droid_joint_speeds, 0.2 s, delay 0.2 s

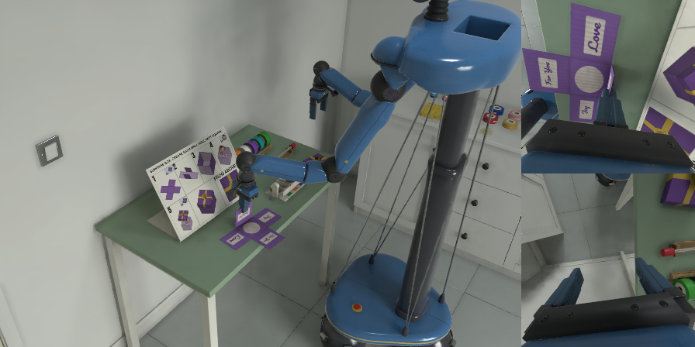R joints 7 24 85 0 -110 -7, 571 -277 142, 0 0 -100, 0 100 0, 94. L joints 32 18 84 2 -99 -130, 486 459 76, 6 -1 -100, 99 -15 6, 0. Torso joints 744. Base. Camera -447 1758 1356, 45 -68 -57, -83 -56 1

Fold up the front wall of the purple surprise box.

[0.00, -0.01, 0.01, 0.00, 0.00, 0.00, 0.00, 0.00, 0.00, 0.00, -0.01, -0.02, 0.00, 1.00, 0.000, 0.000, 0.000, 0.00]
